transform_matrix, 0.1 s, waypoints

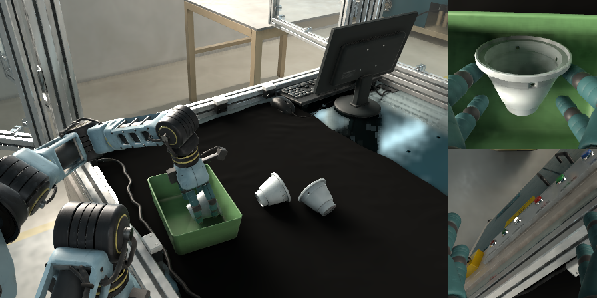R 345 50 120, 0 0 -100, 0 100 0, 112, tips 19 -66 131, 19 66 131, -19 66 131, -19 -66 131. L 355 452 46, 15 10 -98, 58 -81 0, 72, tips 19 44 131, 19 -44 131, -19 -44 131, -19 44 131. Camera 559 -249 673, -17 82 -55, 98 20 0
right matrix: -1.000 -0.001 -0.002 0.345 -0.001 1.000 -0.002 0.050 0.002 -0.002 -1.000 0.120; gripper: 0.112; thumb: 0.019 -0.066 0.131; index: 0.019 0.066 0.131; middle: -0.019 0.066 0.131; ring: -0.019 -0.066 0.131
left matrix: 0.798 0.584 0.148 0.355 0.574 -0.812 0.103 0.452 0.181 0.002 -0.984 0.046; gripper: 0.072; thumb: 0.019 0.044 0.131; index: 0.019 -0.044 0.131; middle: -0.019 -0.044 0.131; ring: -0.019 0.044 0.131

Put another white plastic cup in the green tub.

right matrix: -1.000 -0.001 -0.001 0.345 -0.001 1.000 -0.001 0.050 0.001 -0.001 -1.000 0.120
left matrix: 0.799 0.584 0.147 0.347 0.574 -0.812 0.104 0.446 0.180 0.001 -0.984 0.081; gripper: 0.071; middle: -0.019 -0.045 0.131
